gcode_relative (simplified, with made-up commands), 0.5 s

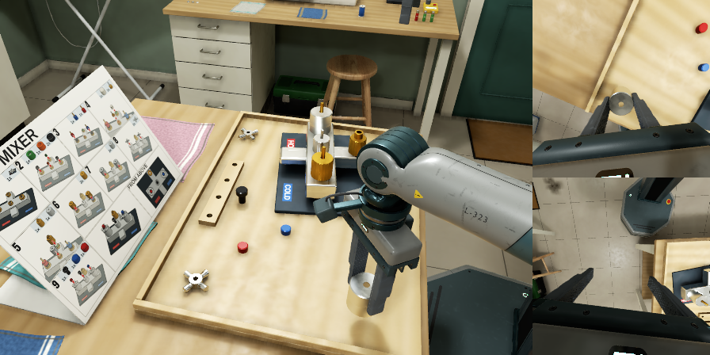R 476 -213 264, 0 0 -100, 0 100 0, 128. L 353 578 84, 0 0 -100, 72 -69 0, 50. Base. Camera 300 1063 687, 33 -71 -63, -91 -42 0

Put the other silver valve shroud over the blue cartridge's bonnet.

T1 G91 G1 X0.2 Y-0.4 Z-0.1
T2 G91 G1 X55.8 Y-92.4 Z68.7 A-0.1 B-0.2 C0.1 S41.3
